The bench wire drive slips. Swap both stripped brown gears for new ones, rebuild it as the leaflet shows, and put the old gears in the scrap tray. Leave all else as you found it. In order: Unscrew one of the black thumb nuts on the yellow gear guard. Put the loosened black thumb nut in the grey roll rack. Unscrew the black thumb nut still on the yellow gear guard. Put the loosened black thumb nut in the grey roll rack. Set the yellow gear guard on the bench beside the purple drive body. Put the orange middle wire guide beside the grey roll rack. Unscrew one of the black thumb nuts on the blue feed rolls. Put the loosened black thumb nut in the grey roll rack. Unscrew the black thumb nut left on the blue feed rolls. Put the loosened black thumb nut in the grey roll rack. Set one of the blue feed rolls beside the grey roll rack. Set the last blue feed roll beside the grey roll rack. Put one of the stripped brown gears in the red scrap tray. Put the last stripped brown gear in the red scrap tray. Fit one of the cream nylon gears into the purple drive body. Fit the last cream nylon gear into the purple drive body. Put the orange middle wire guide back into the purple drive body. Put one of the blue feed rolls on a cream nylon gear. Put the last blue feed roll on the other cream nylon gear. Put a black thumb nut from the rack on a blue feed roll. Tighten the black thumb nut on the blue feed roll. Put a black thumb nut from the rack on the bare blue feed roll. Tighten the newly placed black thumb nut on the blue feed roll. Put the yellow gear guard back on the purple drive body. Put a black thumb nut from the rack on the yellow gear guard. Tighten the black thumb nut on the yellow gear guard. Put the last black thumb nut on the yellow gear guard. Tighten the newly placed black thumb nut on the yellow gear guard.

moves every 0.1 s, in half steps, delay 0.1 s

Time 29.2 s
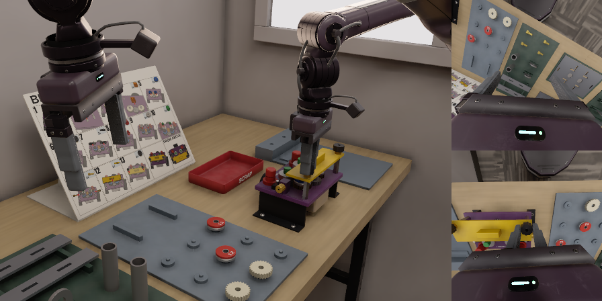C522 R550603477500600500456500410025e615510502 L464562388511599509477511403110e500478321

R501498498500388500500
R501498498500388500500
R501498498500390500500e489482496
R501498498500390500500
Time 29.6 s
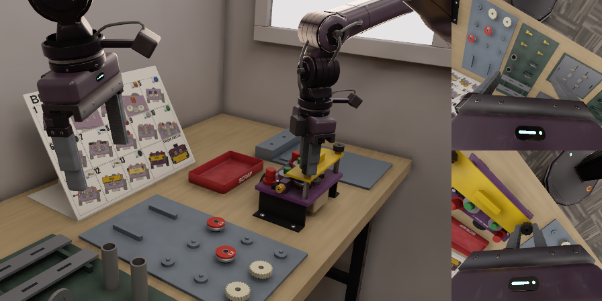C522 R550603477501600500539500408024e614507502 L464562388511599509477511403110e500477321

R501498498500388500500
R501498498500388500500
R501498498499388502500e493484497
R501498498499388502500
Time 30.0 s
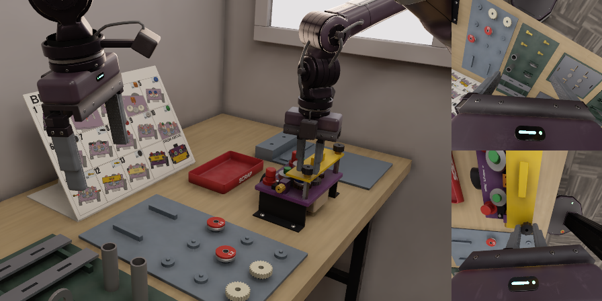C522 R550603477500600500595500469024e613503501 L464562388511599509477511403110e500478321

R500498500500390500500
R502498501500390500500e490480494
R502498501500388500500
R503498499500388500500
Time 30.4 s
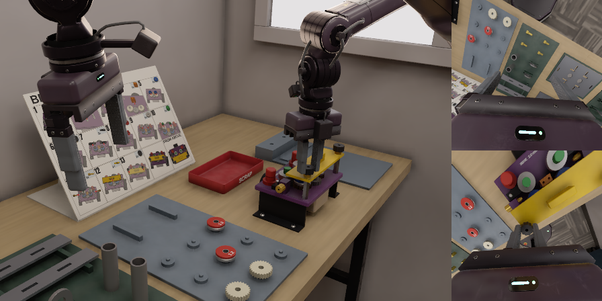C522 R550603477500600500586500552024e612499500 L464562388511599509477511403110e500477321

R501498498500390500500e494496498
R501498498500390500500
R501498498500388500500e496504500
R501496498500388500500
